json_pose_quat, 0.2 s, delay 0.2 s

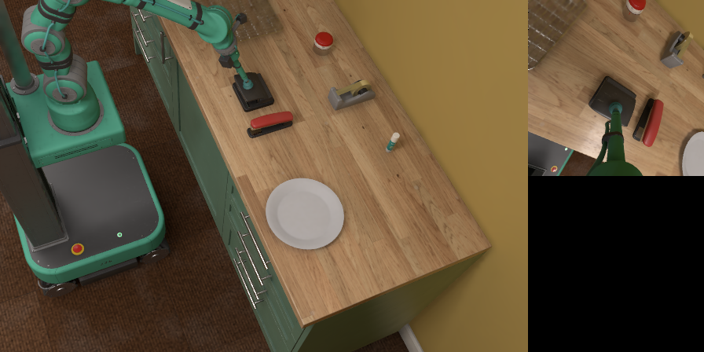R 585 -163 961, 37 -12 -92, 61 -72 34, 40. Camera 9 -1203 2485, 28 42 -87, 91 -40 10
{"arm": {"position": [0.585, -0.163, 0.961], "rotation": [0.126, 0.914, 0.353, 0.156], "gripper": 0.040}}

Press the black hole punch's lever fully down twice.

{"arm": {"position": [0.584, -0.163, 0.938], "rotation": [0.125, 0.914, 0.353, 0.155]}}
